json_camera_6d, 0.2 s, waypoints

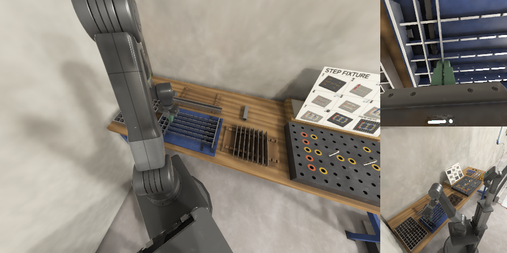R -122 -44 804, 0 58 81, 95 25 -18, 2. Base. Head -32 54. Camera 659, 0 -58 -81
{"arm": {"position": [-0.122, -0.044, 0.804], "rotation": [0.311, -0.772, 0.555, 0.950, 0.251, -0.183], "gripper": 0.002}, "base": [0.000, 0.000, 0.000], "head": [-0.551, 0.948]}

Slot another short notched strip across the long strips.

{"arm": {"position": [-0.122, -0.040, 0.808], "rotation": [0.312, -0.772, 0.555, 0.950, 0.252, -0.183], "gripper": 0.000}, "base": [0.000, 0.000, 0.000], "head": [-0.552, 0.948]}
